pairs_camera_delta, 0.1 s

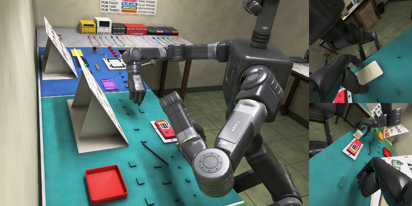R -75 3 1199, -12 87 48, 38 48 -79, 0, tips 21 44 80, 18 47 124, 6 44 75, -10 40 66, -23 38 60. L 139 172 999, -12 87 47, -92 9 -39, 68, tips 15 -5 124, 24 -88 126, 6 -88 126, -10 -40 66, -21 -39 60. Base. Camera 634, 12 -88 -47

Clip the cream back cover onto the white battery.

R: position x=+0 y=+0 z=+0 thumb thumb_x=+0 thumb_y=+1 thumb_z=+0 index index_x=+0 index_y=+1 index_z=+0 middle middle_x=+0 middle_y=+0 middle_z=+0 ring ring_x=+0 ring_y=+0 ring_z=+0 little little_x=+0 little_y=+0 little_z=+0 | L: position x=+0 y=+1 z=+0 rotation rx=-0.1 ry=+0.0 rz=+0.0 grip=-1 thumb thumb_x=+0 thumb_y=+0 thumb_z=+0 index index_x=+0 index_y=+0 index_z=+0 middle middle_x=+0 middle_y=+0 middle_z=+0 ring ring_x=+0 ring_y=+0 ring_z=+0 little little_x=+0 little_y=+0 little_z=+0 | base forward=+0 left=+0 turn_left=+0.0
